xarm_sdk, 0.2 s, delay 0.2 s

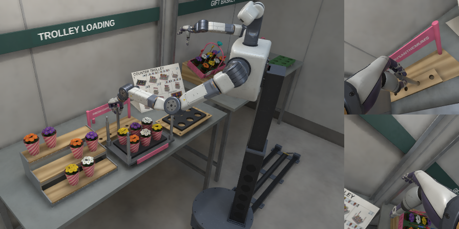R 579 -480 485, 37 -21 -91, 78 -45 43, 96, tips 15 -12 123, 21 106 124, 4 106 125, -13 107 122, -28 104 102. L 743 199 171, 0 0 -100, -96 28 0, 10, tips 15 -33 124, 24 -56 125, 5 -58 125, -9 -41 61, -20 -38 54. Base. Camera -88 1512 1132, 29 -80 -53, -93 -37 6
right.set_servo_cartesian([579.0, -479.8, 484.9, 154.8, 0.1, 60.0])
right.set_gripper_position(850)
right.move_thumb(15.0, -12.0, 123.1)
right.move_index(21.1, 105.7, 124.2)
right.move_middle(4.0, 106.2, 125.3)
right.move_ring(-12.5, 106.7, 121.6)
right.move_little(-28.1, 104.4, 102.2)
left.set_servo_cartesian([742.8, 199.2, 171.1, -180.0, -0.2, -106.0])
left.set_gripper_position(85)
left.move_thumb(15.2, -32.8, 124.0)
left.move_index(23.8, -56.3, 125.2)
left.move_middle(5.5, -58.4, 125.0)
left.move_ring(-9.4, -40.5, 61.4)
left.move_little(-20.1, -37.9, 54.4)
base.move(0.0, 0.0, 0.0)

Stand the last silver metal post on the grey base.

right.set_servo_cartesian([579.2, -479.8, 484.8, 154.8, 0.1, 60.0])
left.set_servo_cartesian([742.9, 199.2, 190.7, -180.0, -0.2, -106.0])
left.set_gripper_position(0)
left.move_thumb(16.2, -44.6, 120.6)
left.move_index(23.0, -50.7, 123.2)
left.move_middle(5.4, -52.4, 122.3)
left.move_ring(-9.6, -40.7, 61.5)
left.move_little(-19.6, -37.8, 54.9)
base.move(0.1, 0.2, 0.0)
